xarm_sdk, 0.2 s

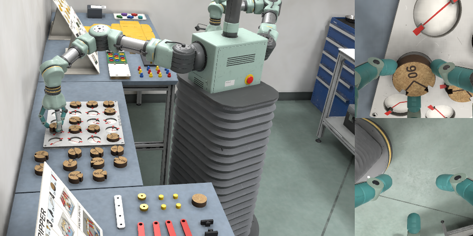R 432 -236 179, 0 0 -100, 27 -96 0, 59, tips 0 -38 147, 33 19 147, -33 19 146. L 227 688 39, 0 0 -100, 48 -88 0, 45, tips 0 30 146, 26 -15 146, -26 -15 146. Base. Camera -1297 1136 932, 73 -50 -47, -53 -84 8
right.set_servo_cartesian([431.7, -236.5, 179.2, -180.0, -0.1, 15.7])
right.set_gripper_position(354)
right.move_thumb(0.0, -37.5, 146.8)
right.move_index(32.6, 19.2, 146.5)
right.move_middle(-32.5, 18.7, 146.4)
left.set_servo_cartesian([227.0, 687.6, 39.4, 179.8, 0.2, 28.7])
left.set_gripper_position(268)
left.move_thumb(0.0, 30.4, 146.1)
left.move_index(26.3, -15.2, 146.1)
left.move_middle(-26.5, -14.9, 146.2)
base.move(0.0, 0.0, 0.0)

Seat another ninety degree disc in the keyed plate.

right.set_servo_cartesian([431.7, -236.3, 179.2, -180.0, -0.1, 15.7])
right.set_gripper_position(355)
right.move_thumb(0.0, -37.5, 146.9)
right.move_index(31.9, 18.6, 146.5)
right.move_middle(-31.8, 18.5, 146.4)
left.set_servo_cartesian([225.3, 686.7, 36.8, 179.8, 0.2, 28.7])
left.set_gripper_position(180)
left.move_thumb(0.0, 18.7, 141.9)
left.move_index(10.4, -6.2, 139.4)
left.move_middle(-10.4, -6.0, 139.4)
